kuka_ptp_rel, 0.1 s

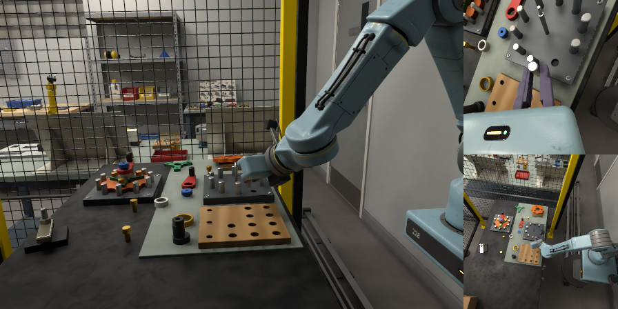R joints -24 33 -14 114 -93 48 -50, 601 -20 64, 48 -66 -59, -85 -51 -12, 13. Torso joints 588. Base. Camera 685 692 318, -5 -96 -27, -100 6 -3

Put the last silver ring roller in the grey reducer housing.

PTP_REL {A1 -0.01, A2 -0.10, A3 -0.63, A4 1.02, A5 -2.04, A6 -0.48, A7 0.21}
GRIP(0.0)
